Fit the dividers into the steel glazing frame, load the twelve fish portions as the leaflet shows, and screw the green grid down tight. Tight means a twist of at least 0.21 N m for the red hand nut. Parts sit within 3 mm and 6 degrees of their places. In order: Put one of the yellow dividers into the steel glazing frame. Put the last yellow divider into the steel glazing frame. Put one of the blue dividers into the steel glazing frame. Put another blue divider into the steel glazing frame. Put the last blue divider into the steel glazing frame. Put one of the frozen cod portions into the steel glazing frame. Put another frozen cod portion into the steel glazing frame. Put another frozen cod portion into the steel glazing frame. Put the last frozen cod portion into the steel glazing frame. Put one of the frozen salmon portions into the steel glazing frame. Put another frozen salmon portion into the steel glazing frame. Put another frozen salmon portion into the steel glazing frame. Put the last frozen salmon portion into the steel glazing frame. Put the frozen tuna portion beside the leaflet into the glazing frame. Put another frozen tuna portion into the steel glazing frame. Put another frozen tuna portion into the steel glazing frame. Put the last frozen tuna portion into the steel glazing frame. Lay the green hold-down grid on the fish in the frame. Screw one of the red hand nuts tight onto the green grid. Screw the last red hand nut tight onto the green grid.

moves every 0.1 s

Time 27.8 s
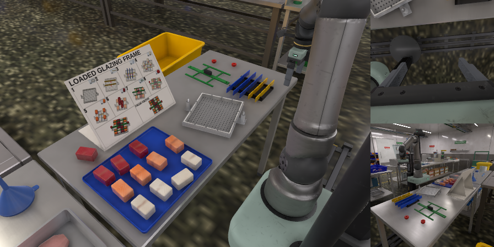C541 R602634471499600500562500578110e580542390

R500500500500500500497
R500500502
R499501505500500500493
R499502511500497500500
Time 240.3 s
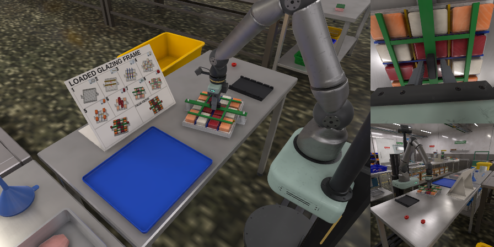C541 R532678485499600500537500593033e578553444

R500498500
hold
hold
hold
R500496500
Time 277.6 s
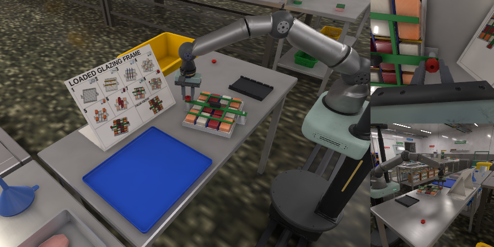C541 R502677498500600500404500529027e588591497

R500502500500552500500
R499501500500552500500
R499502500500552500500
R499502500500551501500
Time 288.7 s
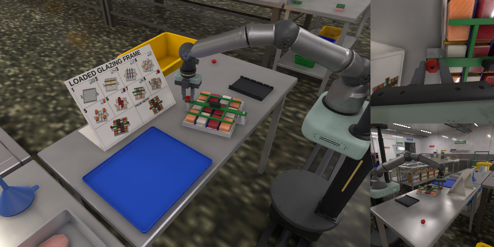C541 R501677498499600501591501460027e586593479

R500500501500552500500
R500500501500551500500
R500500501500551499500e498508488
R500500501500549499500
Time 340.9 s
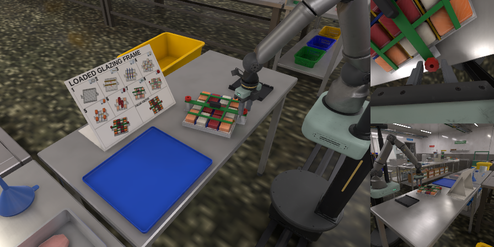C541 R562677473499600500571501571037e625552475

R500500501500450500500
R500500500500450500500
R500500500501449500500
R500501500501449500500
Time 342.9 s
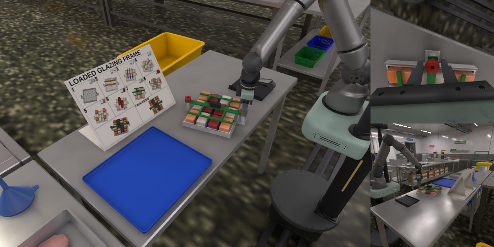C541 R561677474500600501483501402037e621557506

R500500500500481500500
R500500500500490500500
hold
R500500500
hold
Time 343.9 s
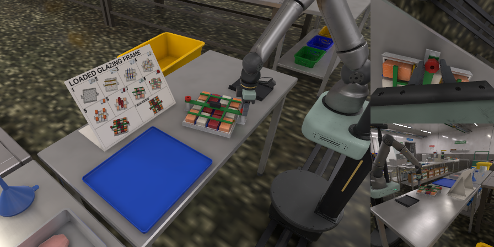C541 R561677474500600501496501400028e620558508

hold
R500500500500500500495
hold
hold
R500500500500500500505
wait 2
R500501500500507500500
R500501500500515500500
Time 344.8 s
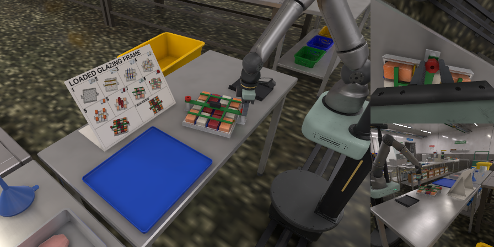C541 R561677474500600501488501401027e620557507

R500501500500524500500
R500502500500531500500
R501502500500540500500
R501501500500547500500
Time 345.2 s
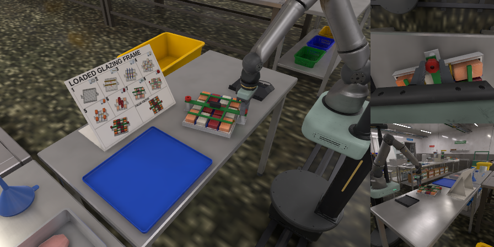C541 R562677474500600500440501420027e621556503

R500501500500551500500
R500501500500552500500
R500501500500551500500
R501502500499551500500
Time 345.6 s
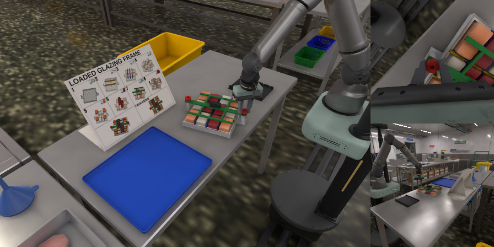C541 R562677474500600500401500486027e622554496

R501501500500552500500
R501501501500552500500
R501501501500551500500
R501501501500551500500
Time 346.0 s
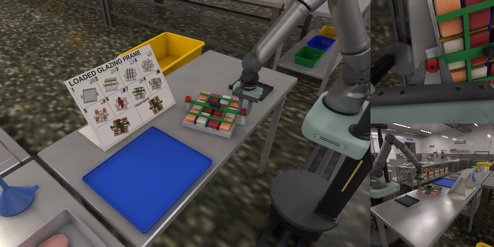C541 R562677474500600499421500561027e623553490

R501501500500551500500
R501501500500551500500
R501501500500552500500e502499483
R501501500500552500500
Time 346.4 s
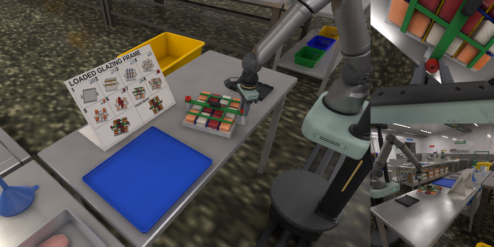C541 R562677473499600500488500599027e624553483

R502501500500551500500
R502501500500551500500
R502500500500551500500
R501500500500551500500
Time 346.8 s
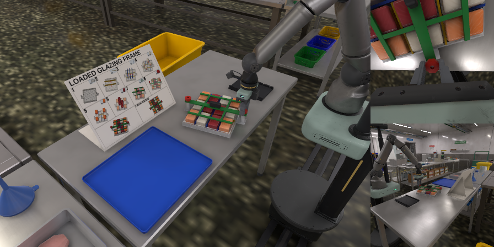C541 R562677473499600500562500579027e624553477

R501500499500552500500
R501500499500552500500
R501500499500551500500
R501500500500551500500
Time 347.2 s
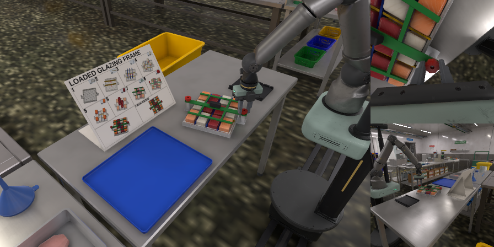C541 R561677473500600501599500511027e625553471

R501500500500551500500
R500500500500551500500
R500500499500552500500
R500500499500552500500e501504481
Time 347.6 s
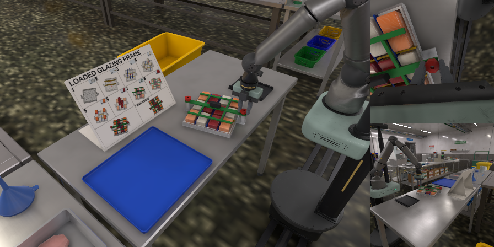C541 R561677474500600501578500437027e625554465

R500500500500551500500
R500500500500548500500
R500500500500543500500
R500500500500535500500
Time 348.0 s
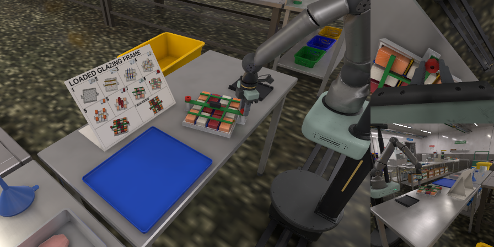C541 R561677474501600500520500402027e626556458

R500500500500527500500
R500500500500519500500
R500500500500510500500
R500500500500504500500
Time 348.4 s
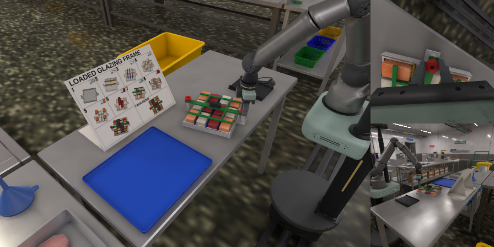C541 R561677474501600500498500400027e626557455

hold
hold
R500500500500503500500
R500500500500505500500
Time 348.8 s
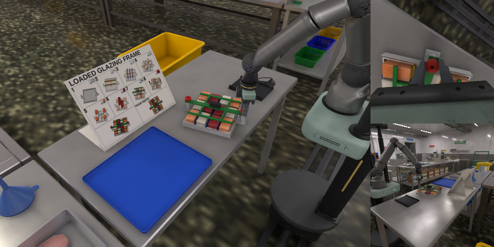C541 R561677474501600500495500400027e626557455

R500500500500507500500e501502493
R501500500500508500500
R501500500500507500500e501504491
R501500500500506500500
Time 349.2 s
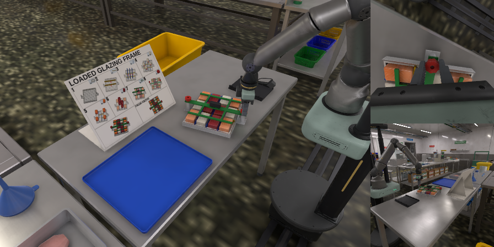C541 R561677474501600500486500401027e626558452

hold
hold
R500500500500501500515
hold
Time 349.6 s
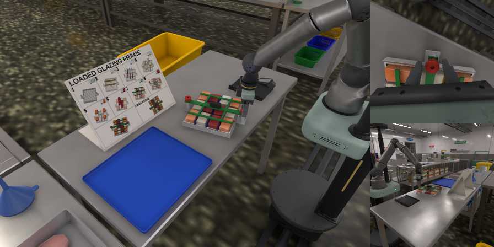C541 R561677474500600500485500401042e626558451

hold
hold
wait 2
R500497500e501501495
R500493500e504501492
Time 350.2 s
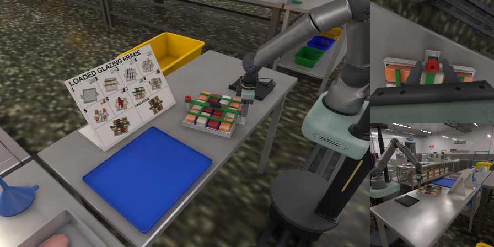C541 R561677474500600500484500401042e627559450

R500486500e508499492
R501480501500500500510e512497492
R503473502e516496491
R506468506500500500515e519494492
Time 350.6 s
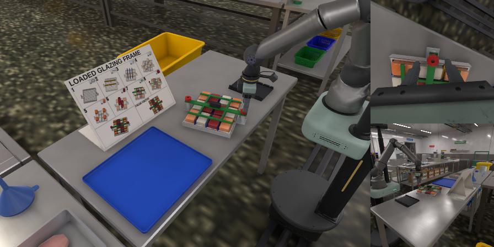C541 R562668475500600500484500401052e632557447

R511467517e520489503
R516470527500500499515e519484516
R521478534
R525487536501500500514
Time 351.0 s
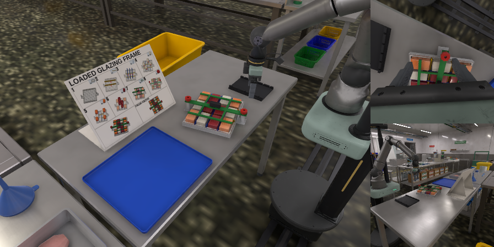C541 R569655485501600500484500401082e641551452

R527492537
R526494538500500500511
R523496536
R519497532500501499503
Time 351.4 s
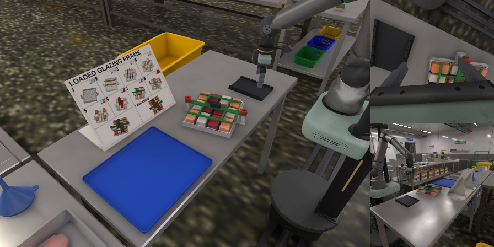C541 R580652502500600500484500401107e647545463

R516497525
R513498519
R510498514
R506499509
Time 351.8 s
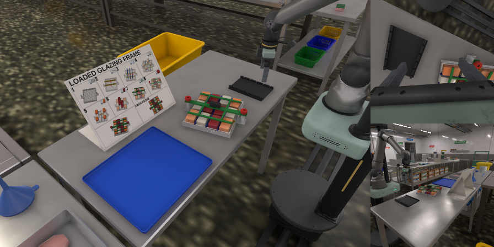C541 R586651511501600500483500401110e650544468

hold
hold
R500500500
hold
